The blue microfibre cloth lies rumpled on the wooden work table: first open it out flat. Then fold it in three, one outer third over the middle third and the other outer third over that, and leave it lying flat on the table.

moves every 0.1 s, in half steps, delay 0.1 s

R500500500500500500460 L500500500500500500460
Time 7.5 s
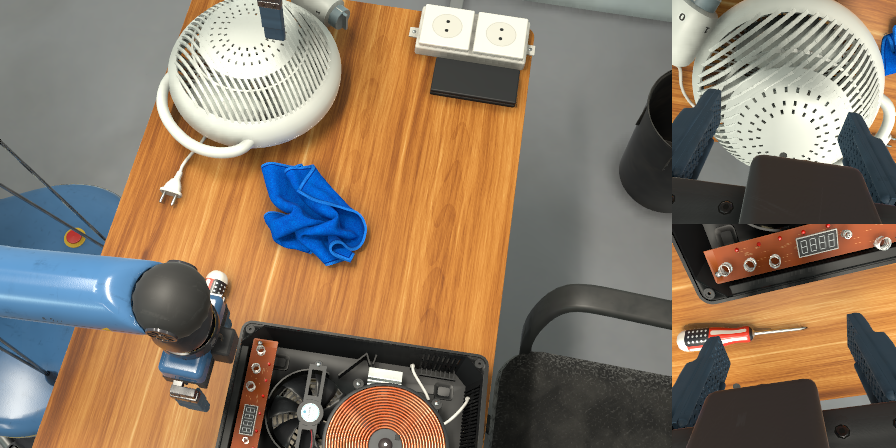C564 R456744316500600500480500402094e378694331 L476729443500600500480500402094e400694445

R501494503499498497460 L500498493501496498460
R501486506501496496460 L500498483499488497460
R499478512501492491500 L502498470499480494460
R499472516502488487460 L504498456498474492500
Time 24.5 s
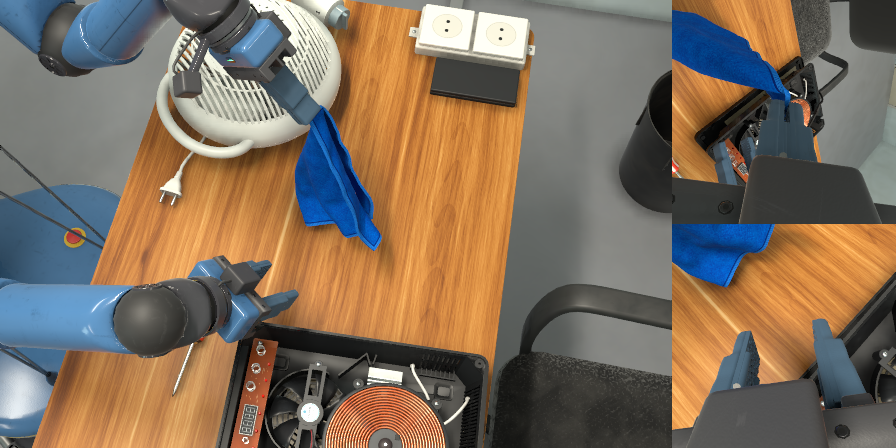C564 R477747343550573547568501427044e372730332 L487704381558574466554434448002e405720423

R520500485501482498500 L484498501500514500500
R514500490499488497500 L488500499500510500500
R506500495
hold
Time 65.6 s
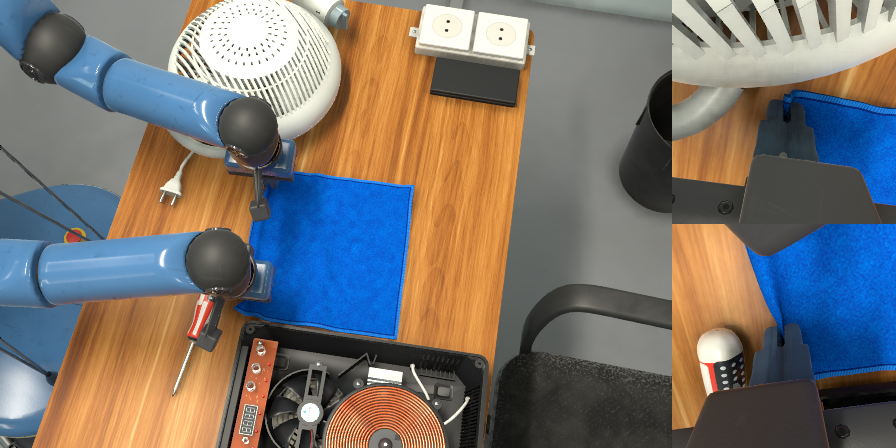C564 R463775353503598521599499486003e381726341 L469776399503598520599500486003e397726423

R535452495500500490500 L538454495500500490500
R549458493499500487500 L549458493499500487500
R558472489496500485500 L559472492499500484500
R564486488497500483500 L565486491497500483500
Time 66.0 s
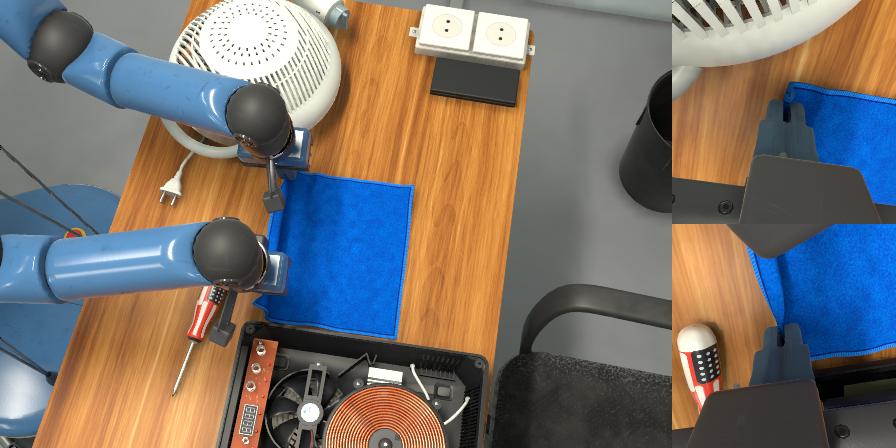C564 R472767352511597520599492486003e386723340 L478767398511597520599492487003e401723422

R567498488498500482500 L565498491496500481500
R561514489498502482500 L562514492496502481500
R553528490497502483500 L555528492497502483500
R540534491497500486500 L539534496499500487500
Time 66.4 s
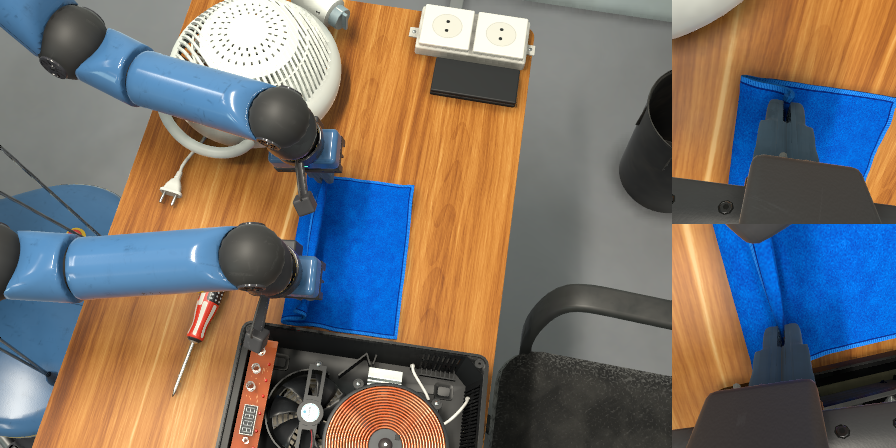C564 R486768349523596518597479486003e392717340 L492768396523596518597479486003e406718420

R526534494498500489500 L524534497500500490500
R514528497 L513530499
R506522502 L506522499498500496500
R502512501 L503510499
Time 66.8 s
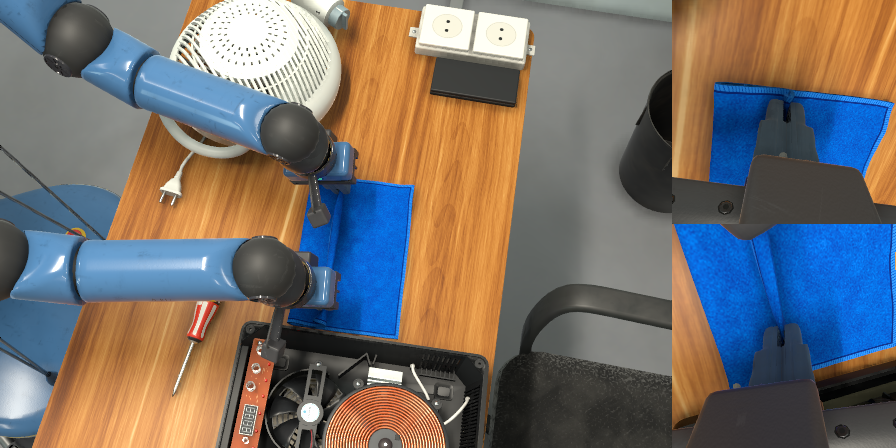C564 R491775348529594517595473486003e394715339 L497775395528594518596474486003e408716419

hold
hold
hold
R497504501 L499504502
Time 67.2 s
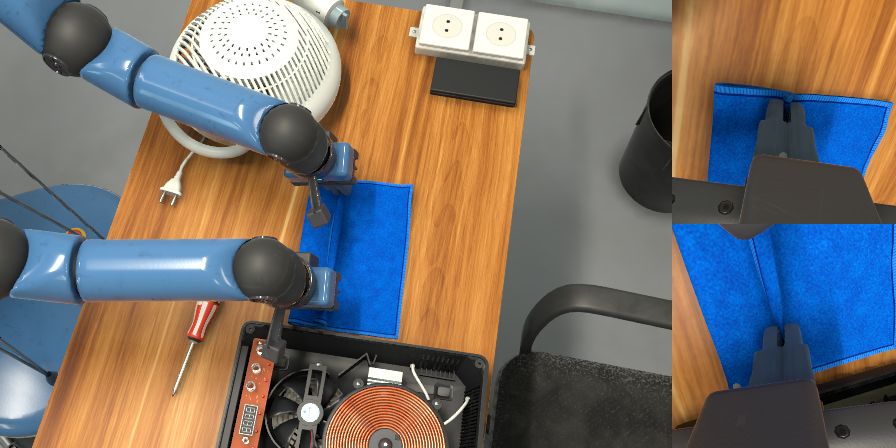C564 R491775348529594517595473486003e394715340 L497775395529594517595473487003e408716420

R489504502 L491504503502502501500
R479506505500502500500 L482504505
R467506509500504500500 L471504507500504500500
R457506509500506500500 L464506509500506500500
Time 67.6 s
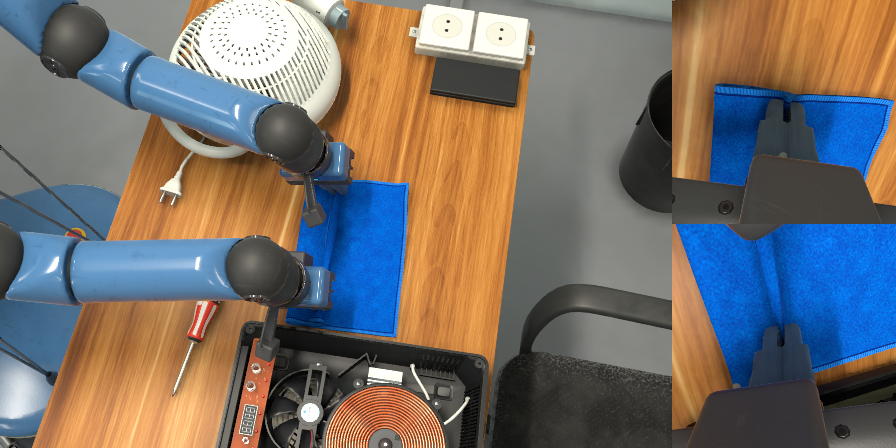C564 R489775349530594517595473485003e392717340 L495775396529594517595473486003e407718420

R457508509 L467508509
R464510509501504503500 L471510507502504501500
R474512506501504503500 L478510507
R482512505 L484510506
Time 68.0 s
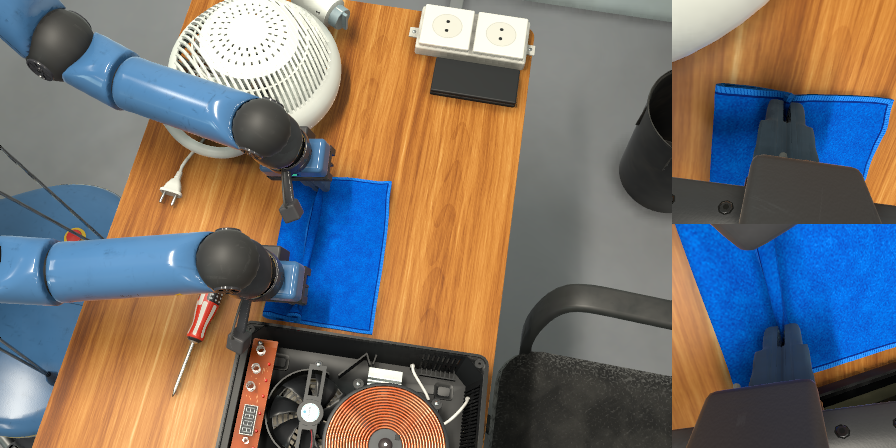C564 R481776351531594516594472482003e384724341 L489776397531594516594472482003e400724423

R488512504
hold
L496510502501502503500
hold
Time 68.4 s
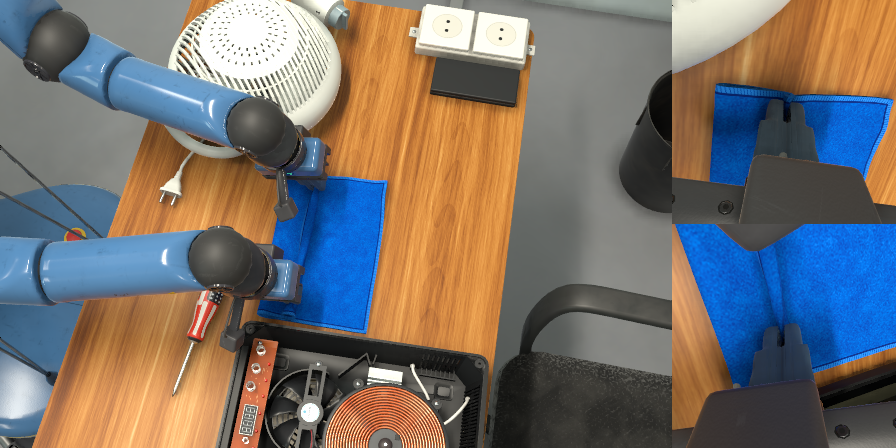C564 R479776351531594515594472482003e381725341 L488776397531594516594472482003e398725423

hold
R494506501 L493504503
R489500502 L491500503
R486498503 L488498504
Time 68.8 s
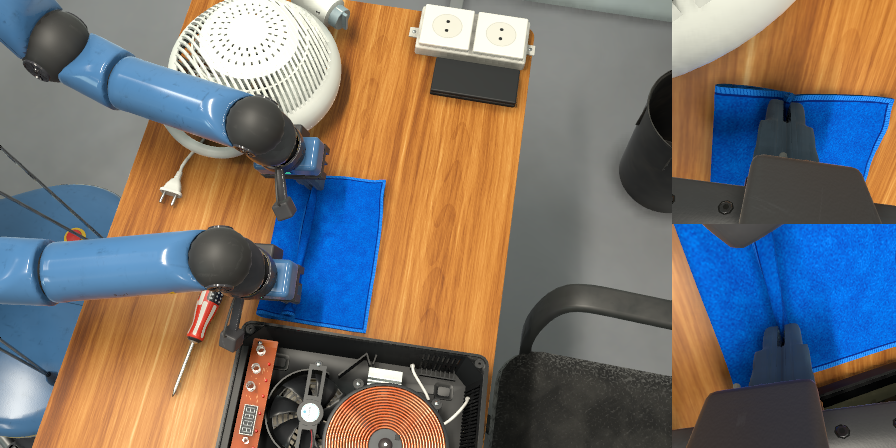C564 R479775351531594515594472482003e381726341 L487775398530594515594473482003e398725424

R483498503 L483496503
R485498504 L483498503
R489498502 L489498502
hold
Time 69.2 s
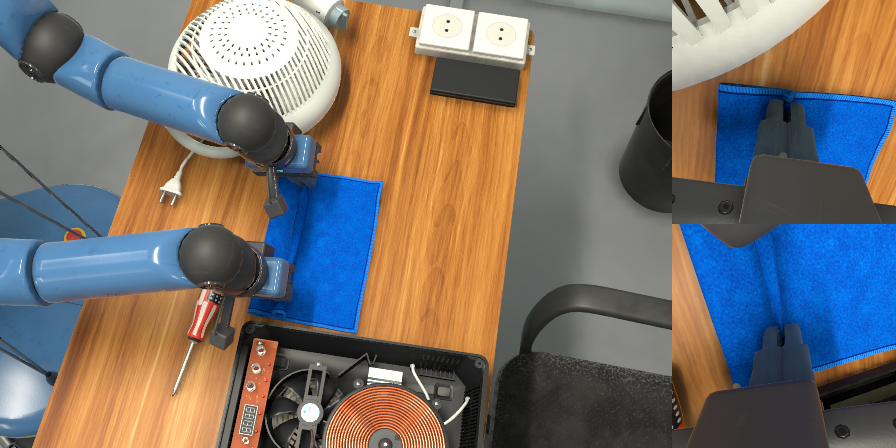C564 R475775352530594515594473482003e378727341 L483775398530594516595473482003e395727425

L498500499
R500500500
hold
R497500501500500500528 L500498500501500498529
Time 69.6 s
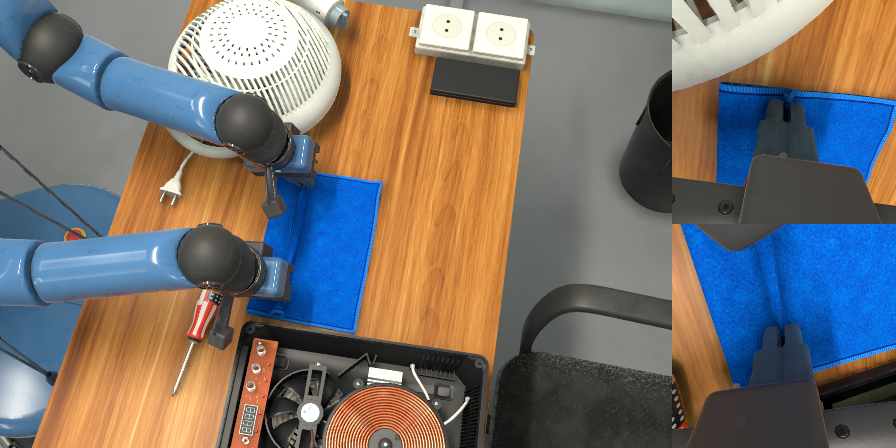C564 R475775352530594516595473482003e378728341 L483775398530594516595473482003e395727425

R500498500
R500496500 L500496500
hold
R503498499 L503500499
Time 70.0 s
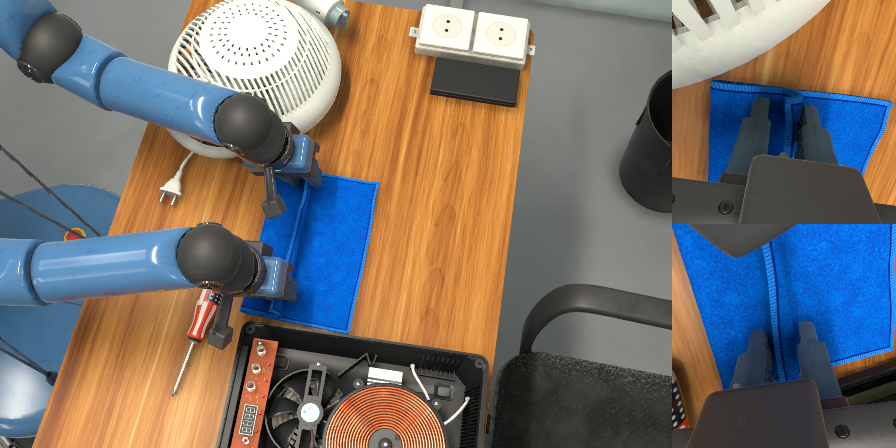C564 R475774352530594516595473482030e378727341 L483774398530594516594473481031e395727425

R518496498 L517498497
R535492495500502500500 L533492494500502500500
R546482493503510499500 L545482492502508501497
R547472491506518499500 L547472491504518501500
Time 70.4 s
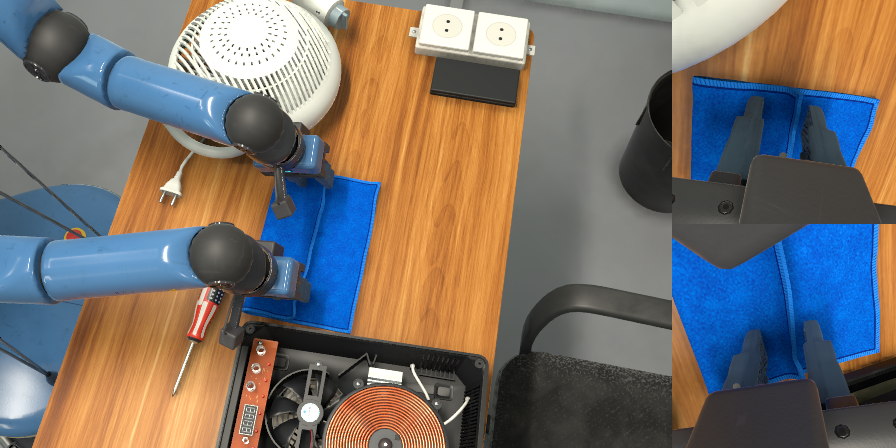C564 R481773351530594515594473480031e382725341 L488773397530594516594473480032e398725423

R539462493507526497500 L540460491506526499503
R528458495508532498500 L529458493507530497500
R517470497508532498500 L518470495508532498500
R512486496508532498500 L511486495508534498500
